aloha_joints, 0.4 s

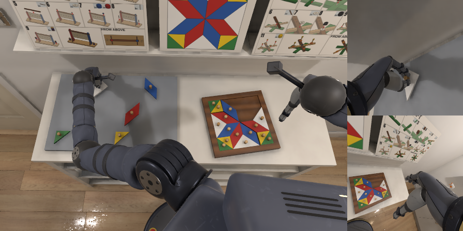R joints 116 6 -84 104 -99 98 -83, 433 86 465, 0 0 -100, 100 0 0, 96, tips 15 -12 123, 21 106 124, 4 106 125, -13 107 122, -28 104 102. L joints -27 44 49 67 49 -48 -2, 239 783 46, 0 0 -100, -64 -77 0, 6, tips 15 -35 124, 24 -54 125, 6 -59 125, -10 -40 65, -21 -39 59. Torso joints 834. Base. Camera -24 141 1057, 33 25 -91, 65 -76 3
[-0.464, 0.762, 0.861, 1.165, 0.858, -0.836, -0.031, 0.07, 0.015, -0.035, 0.124, 0.024, -0.054, 0.125, 0.006, -0.059, 0.125, -0.010, -0.040, 0.065, -0.021, -0.039, 0.059, 2.025, 0.096, -1.460, 1.813, -1.735, 1.705, -1.446, 1.00, 0.015, -0.012, 0.123, 0.021, 0.106, 0.124, 0.004, 0.106, 0.125, -0.013, 0.107, 0.122, -0.028, 0.104, 0.102, 0.834, 0.000, 0.000, 0.000]

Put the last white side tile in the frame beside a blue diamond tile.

[-0.515, 0.756, 0.893, 1.296, 0.858, -0.906, 0.001, 0.00, 0.015, -0.038, 0.124, 0.023, -0.054, 0.125, 0.006, -0.056, 0.125, -0.010, -0.040, 0.063, -0.021, -0.039, 0.057, 2.025, 0.097, -1.460, 1.813, -1.735, 1.704, -1.447, 1.00, 0.015, -0.012, 0.123, 0.021, 0.106, 0.124, 0.004, 0.106, 0.125, -0.013, 0.107, 0.122, -0.028, 0.104, 0.102, 0.834, 0.000, 0.000, 0.000]
